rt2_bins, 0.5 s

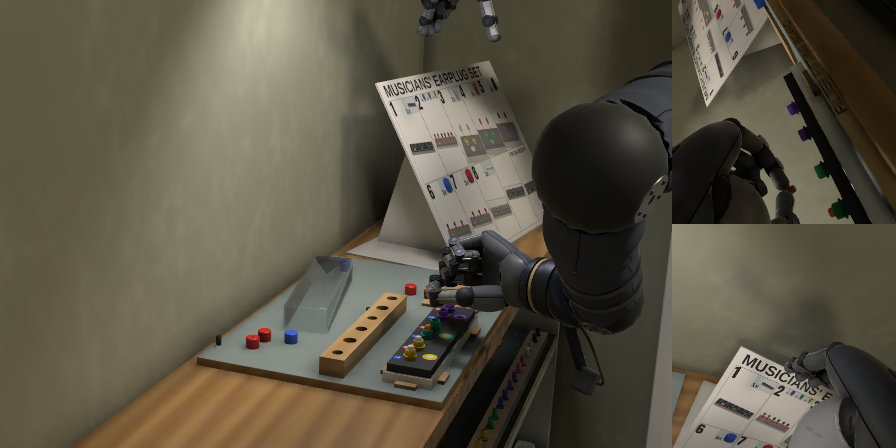R 550 47 344, 0 0 -100, 100 0 0, 96, tips 15 -12 123, 21 106 124, 4 106 125, -13 107 122, -28 104 102. L 371 339 78, 82 55 -17, -56 83 -6, 0, tips 17 -36 107, 19 -52 107, 7 -44 67, -10 -41 60, -22 -40 55. Camera -274 1198 446, 65 -71 -27, -74 -68 3

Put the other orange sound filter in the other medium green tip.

0 128 128 128 128 128 128 0 128 128 128 128 128 128 128 128 128 128 128 128 128 128 128 122 126 116 131 122 128 254 128 128 128 128 128 128 128 128 128 128 128 128 128 128 128
